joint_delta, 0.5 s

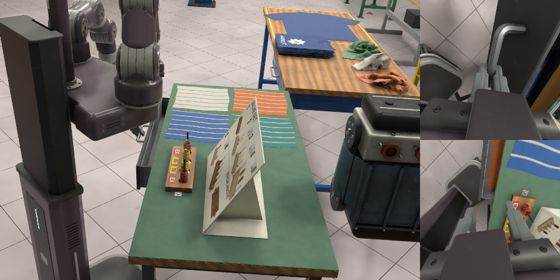R joints -49 21 40 95 1 24 -16, 297 80 1033, 0 1 -100, 90 -43 0, 52. L joints 38 89 28 67 102 36 -96, 393 283 739, 41 -41 -82, 57 -58 58, 12. Torso joints 869. Base. Camera -600 -1136 1732, 61 61 -51, 73 -68 6

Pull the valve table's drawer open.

R500499501502499498501500 L620499496512396490482488 B500500500
